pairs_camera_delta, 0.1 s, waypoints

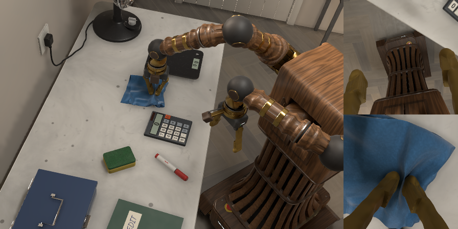R -65 -89 1637, -9 63 77, 99 16 -1, 7. L 165 63 1330, -9 63 77, -56 -67 48, 100. Camera 1965, 10 -63 -77

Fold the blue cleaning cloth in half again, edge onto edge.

R: position x=+5 y=-12 z=-14 rotation rx=+0.0 ry=-0.6 rz=+0.4 grip=+1 | L: position x=-1 y=-1 z=+0
